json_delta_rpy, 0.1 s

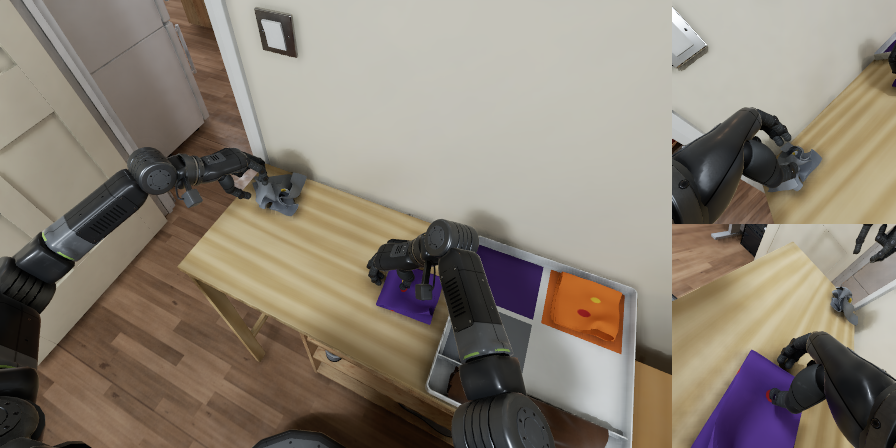R 558 -21 856, 0 -7 -100, -7 100 -7, 39, tips 15 20 124, 24 74 125, 6 74 125, -10 41 66, -22 39 59. L 572 333 992, 29 -20 -94, -88 34 -34, 33, tips 15 -23 124, 24 -71 125, 6 -71 125, -10 -40 66, -21 -39 59. Base. Camera 182 -123 1613, 50 31 -81, 47 -88 -5

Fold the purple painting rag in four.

{"right": {"position": {"x": -0.3, "y": -0.7, "z": 0.0}, "grip": 0.39, "thumb": {"thumb_x": 0.0, "thumb_y": 3.1, "thumb_z": 0.0}, "index": {"index_x": 0.0, "index_y": -2.6, "index_z": 0.0}, "middle": {"middle_x": 0.0, "middle_y": -2.0, "middle_z": 0.0}}, "left": {"grip": 0.34}}
